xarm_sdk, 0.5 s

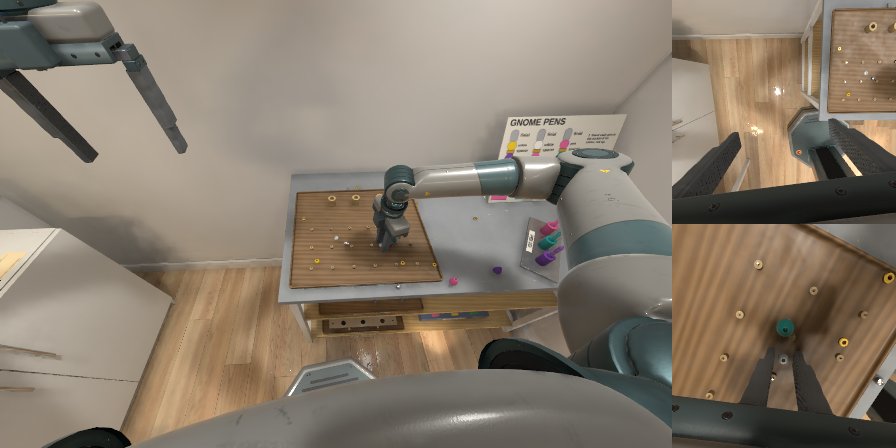R 497 -235 839, -1 0 -100, -99 -14 1, 26. L 504 250 1249, 0 0 -100, 0 -100 0, 128. Base. Camera 130 -14 1458, 61 -11 -79, -18 -98 0
right.set_servo_cartesian([497.4, -235.1, 839.1, 179.7, 0.0, -81.9])
right.set_gripper_position(174)
left.set_servo_cartesian([503.8, 250.2, 1249.0, -180.0, 0.1, 0.0])
left.set_gripper_position(850)
base.move(0.0, 0.0, 0.0)

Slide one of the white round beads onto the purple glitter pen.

right.set_servo_cartesian([497.3, -235.4, 839.4, 180.1, -0.2, -81.9])
right.set_gripper_position(81)
left.set_servo_cartesian([503.4, 250.2, 1249.1, -180.0, 0.1, 0.0])
base.move(0.0, -0.2, 0.0)
